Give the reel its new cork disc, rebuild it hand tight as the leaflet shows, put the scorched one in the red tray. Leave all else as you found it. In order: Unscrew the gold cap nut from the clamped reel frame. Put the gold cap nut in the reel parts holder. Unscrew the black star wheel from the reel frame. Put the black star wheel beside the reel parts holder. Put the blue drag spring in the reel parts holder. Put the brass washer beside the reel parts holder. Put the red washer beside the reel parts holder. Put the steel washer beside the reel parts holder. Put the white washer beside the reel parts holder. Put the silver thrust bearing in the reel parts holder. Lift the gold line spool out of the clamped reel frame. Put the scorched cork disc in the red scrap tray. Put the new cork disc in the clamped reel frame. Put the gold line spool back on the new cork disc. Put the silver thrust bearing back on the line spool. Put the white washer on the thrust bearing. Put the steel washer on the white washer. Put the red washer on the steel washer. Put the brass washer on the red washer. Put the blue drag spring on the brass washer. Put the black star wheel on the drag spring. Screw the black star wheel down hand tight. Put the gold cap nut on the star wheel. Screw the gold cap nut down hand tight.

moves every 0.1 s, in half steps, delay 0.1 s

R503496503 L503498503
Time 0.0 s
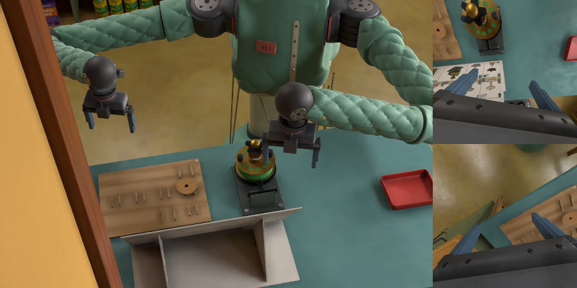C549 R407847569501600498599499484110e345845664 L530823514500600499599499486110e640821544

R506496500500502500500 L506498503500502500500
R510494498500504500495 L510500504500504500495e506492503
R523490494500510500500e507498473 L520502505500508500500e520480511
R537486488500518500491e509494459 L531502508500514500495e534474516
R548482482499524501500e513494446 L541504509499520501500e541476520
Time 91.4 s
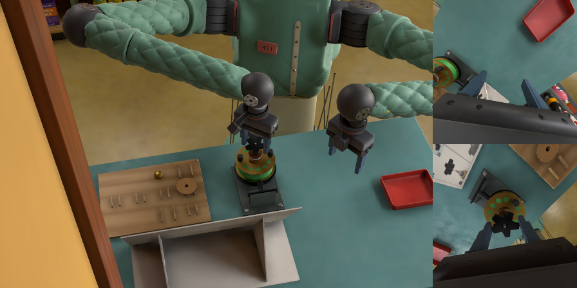C549 R511844545500600502406499534056e396779600 L567832521499600499569500428075e679808567

R497496503500404500500e494542477
R497496503500402500500e495542479
R497494503500402500500e495542479
R497494503500400500500e497544480
R497494503500400500500e498540482
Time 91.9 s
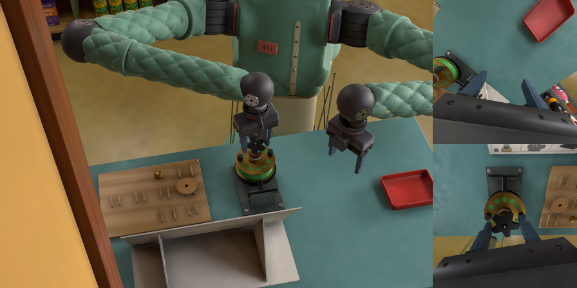C549 R511844546498600501416499445056e394788596 L567832521499600499569500428075e679808567

R497496503500404500500e498540482
R497496503500402500500e500540480
R497496503500402500500e501538482
R497496503500402500500e502538483
R497496503501404501500e502538483
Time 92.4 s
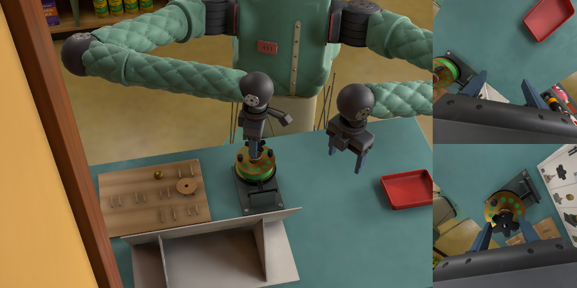C549 R510844546498600499495499400056e393797593 L567832521499600499569500428075e679808567

R496496504501402501500e502536483
R496496504500402500500e502536483
R496496504500402500500e504534484
R497496503501402501500e505534486
R497496503501404501500e507534484
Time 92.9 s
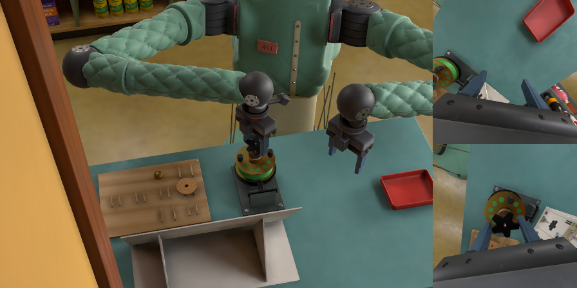C549 R509844546500600498583499444056e393805590 L567832521499600499569500428075e679808567

R497496503500404500500e505534486
R497496503500404500500e505532486
R497496503501402501500e507532484
R497496503500402500500e508532486
R497494503500406500500e507530487
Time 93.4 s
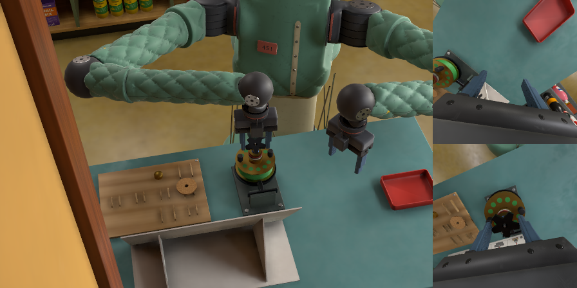C549 R509844545502600498595499533056e393812588 L567832521499600499569500428075e679808567

R497494503499412501500e508526489
R497492503499430501500
R497492503500446500500
R497492503500464500500
R497490503499480501500
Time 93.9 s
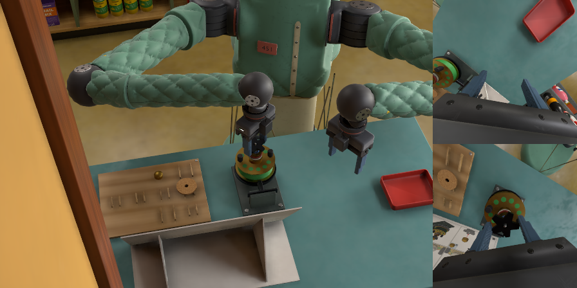C549 R509843545502600500558499581056e394817586 L567832521499600499569500428075e679808567

R497490503500490500500
hold
hold
R497492503
R497494503500502500514
R497496503500502500512
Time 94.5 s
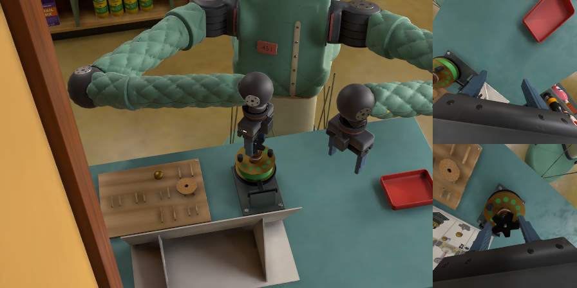C549 R509843545502600500555499584056e394818586 L567832521499600499569500428075e679808567

hold
R500498503500508500500
R500500503500518500500
R499498501500534500500
R499498501500552500500e500488503
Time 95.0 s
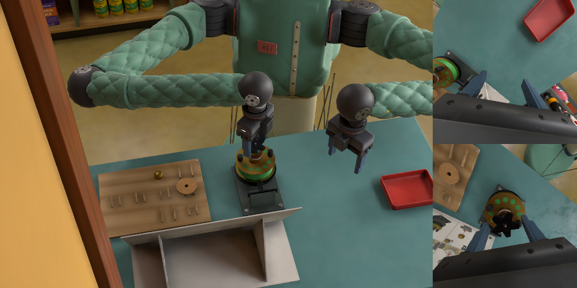C549 R509843545502600500567499575068e394817586 L567832521499600499569500428075e679809567

R499498501500572500500
R497496503499588501500
R497496503500596500500e499482504
R500498503500602500500e500478506
R500496503500604500500e500478506
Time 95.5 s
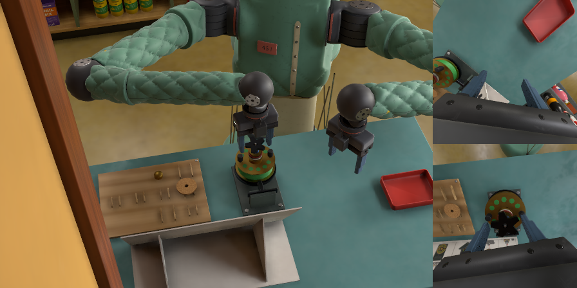C549 R509843545501600498599499511068e394809588 L567831521499600499569500428075e679809567

R500498503500604500500e500482506
R497494503499602499500e499478507
R497498503499602499500e500480506
R497496503500604500500e502478504
R500498503500604500500e504480504
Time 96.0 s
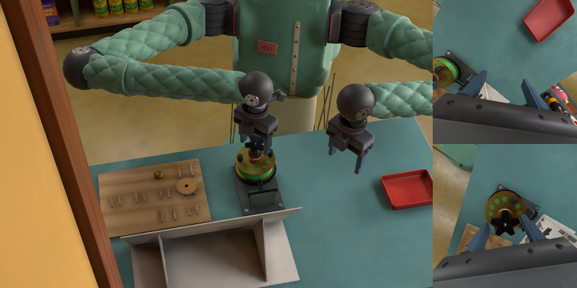C549 R509844546499600498563499423068e393802591 L567831521499600499569500428075e679808567

R500496503500602500500e503478506
R499498501500604500500e504478507
R499496501500604500500e504474507
R497496503500604500500e504476507
R499494501497604500500e504474507
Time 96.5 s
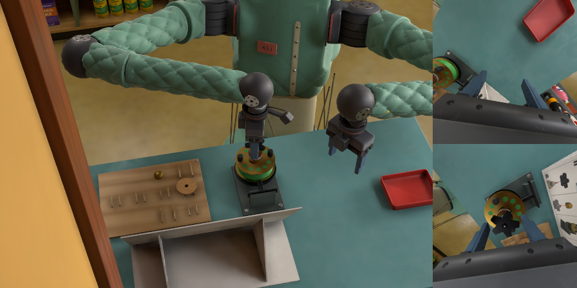C549 R510843546498600501461500408068e394793594 L567831521499600499569500428075e679809567

R499498504499602501500e506474506
R499498504500602500500e507472507
R497496503500602500500e506472508
R499496501500602500500e509474508
R499496501500602500500e510472507
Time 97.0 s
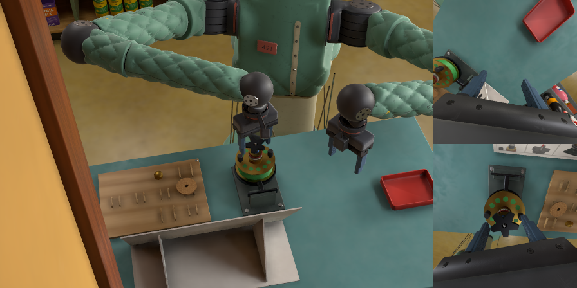C549 R510843546498600502404499473068e395783598 L567832521499600499569500428075e679809567

R499498501499602499500e511472508
R499498501499604501500e513468510
R497498503500604500500e516468507
R499496501500604500500e514466508
R497496503500600500500e517466508
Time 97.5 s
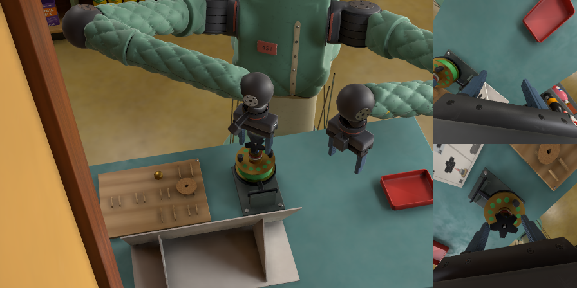C549 R510843545501600502431499572068e398772603 L567831521499600499569500428075e679808567

R497498503500594500500
R499496501500580500500
R499496501500562500500
R497496503500542500500
R499498504500524500500
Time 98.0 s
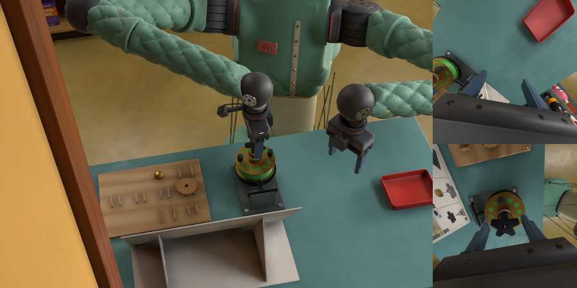C549 R509843544502600502488499599068e401765606 L567832521499600499569500428075e679808567

R500498503500510500500
hold
hold
R497496503499500501460
R497496503499500501460
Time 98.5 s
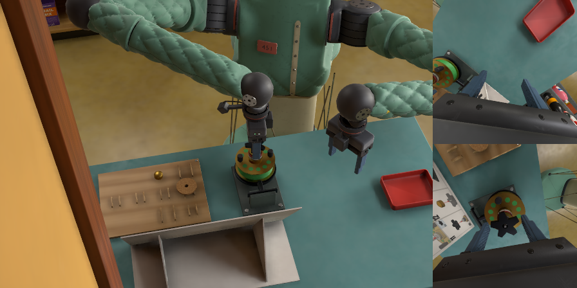C549 R509843544502600501496499600068e401764606 L567832521499600499569500428075e679808567

R499498501499500499460
R499498501499500499460
R499498501500500500490
R499498501500500500490
R499498501500500500490
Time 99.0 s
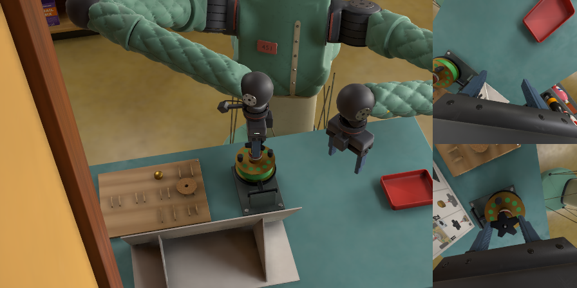C549 R509843545502600501496499600056e401764606 L567832521499600499569500428075e679808567

hold
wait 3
R499498501500492500500
R499498501500484500500
R499498501500470500500
R499498501500454500500e495524485
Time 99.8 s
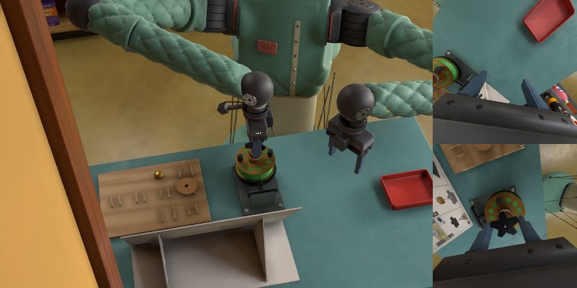C549 R509843544501600501483499599056e401766605 L567832521499600499569500428075e679808567

R499498501500434500500e494532480
R500498503500420500500e491540478
R499498504500410500500e488546475
R499498504500406500500e490548473
R499498504501404499500e491546475
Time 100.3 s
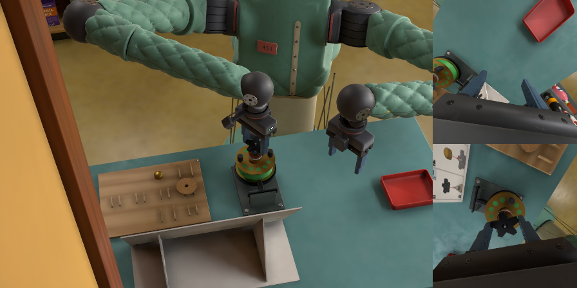C549 R510843545500600502414499552056e397775602 L567832521499600499569500428075e679808567

R499498504500402500500e492546476
R499498504500402500500e494546477
R497498506500404500500e494546477
R497498506500400500500e494546477
R497498506501402501500e498542479
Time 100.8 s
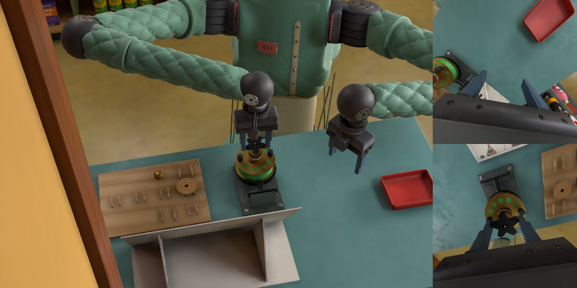C549 R511843545499600501404499471056e395785598 L567832521499600499569500428075e679808567

R497498506501402501500e500542480
R496498504501402501500e500542480
R496498504501400501500e500540480
R496498504500402500500e500540480
R494498503500402500500e500540480
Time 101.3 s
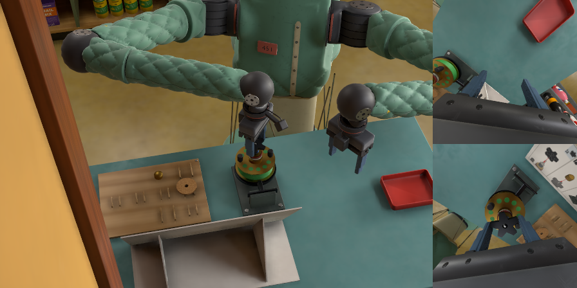C549 R510843546498600499476499403056e393794594 L567831521499600499569500428075e679808567

R494498503500404500500e501538482
R494498503500402500500e502538483
R494498503500402500500e504536484
R494498503499402501500e504536484
R496498502499400501500e505536483
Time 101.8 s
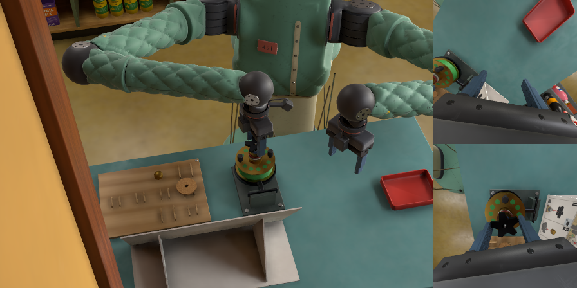C549 R510843546499600498564499423056e393802591 L567832521499600499569500428075e679808567

R496498502500402500500e505536486
R496498502500402500500e505534486
R496498502499402501500e505534486
R496498502499402501500e505532486
R497496500500402500500e505534486
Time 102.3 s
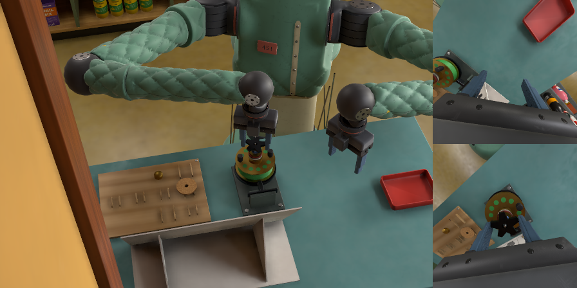C549 R509843546501600498600499497056e393810588 L567832521499600499569500428075e678808567

R497496500500404500500e507532487
R497496500499406501500e507530487
R497496500500414500500e505528489
R497494500499430499500e505522491
R497494500499444499500
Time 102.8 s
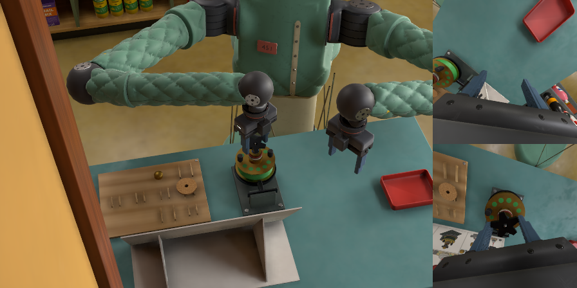C549 R509843545502600500567499575056e394816586 L567832521499600499569500428075e679808567

R499494501500464500500
R499492501500478500500
R499492501499490499500
hold
hold
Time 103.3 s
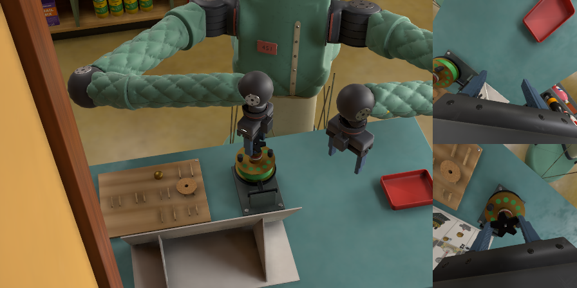C549 R509843545502600500555499584056e394817586 L567832521499600499569500428075e679808567

hold
R499490501
hold
R499488501
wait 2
R499490501
R499494501500500500514
R499496501500500500512
R499498501500502500500
R499498501500508500500
R499498501500518500500
R500498503500534500500
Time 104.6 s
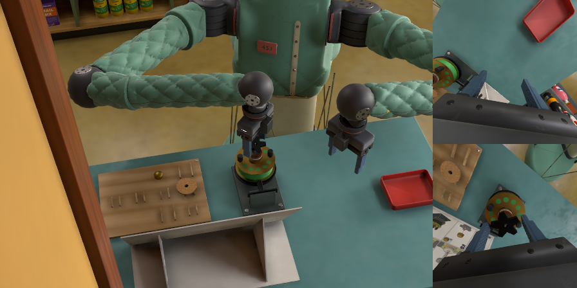C549 R509843545502600500558499581068e394817586 L567832521499600499569500428075e679808567

R499498504499552499500e500492503
R497498503499572499500e497484506
R497496503500586500500e499482504
R499496501500596500500e502482504
R499498501500604500500e502482504
